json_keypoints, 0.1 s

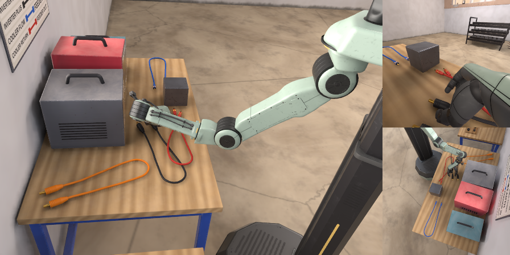R 721 39 842, 47 -28 -84, -51 -86 1, 29, tips 19 23 148, 20 90 150, 8 52 89, -13 48 80. Base. Camera 41 995 1725, 36 -70 -61, -85 -51 8
{"arm": {"points": [665.4, 73.0, 942.8, 734.0, 60.2, 842.2, 708.9, 17.9, 842.4], "thumb": [19.4, 22.7, 148.3], "index": [19.9, 89.6, 149.9], "middle": [7.9, 52.4, 89.5], "ring": [-13.3, 48.5, 79.7]}, "base": [0.0, 0.0, 0.000]}

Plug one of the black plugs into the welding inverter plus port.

{"arm": {"points": [666.6, 72.9, 937.7, 734.2, 58.6, 837.0, 710.8, 19.3, 837.3], "thumb": [19.4, 23.7, 148.3], "index": [19.9, 88.6, 149.8], "middle": [7.9, 52.2, 90.1], "ring": [-14.3, 48.5, 79.8]}}
